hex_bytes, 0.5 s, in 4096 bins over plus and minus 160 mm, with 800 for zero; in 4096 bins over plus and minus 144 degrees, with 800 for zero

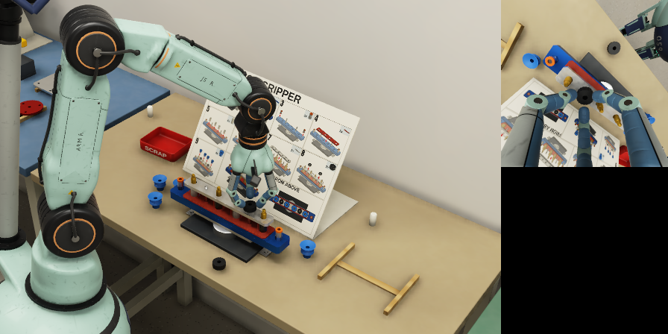R 19 985 1271, -1 100 0, -90 -1 44, 26, tips 0 -22 146, 16 13 147, -18 10 146. Base. Camera 1966, 1 58 82, 100 -2 0

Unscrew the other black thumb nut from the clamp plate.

8027FC7FF8027FDB8ECED80080080080C7E6800800800800800800800
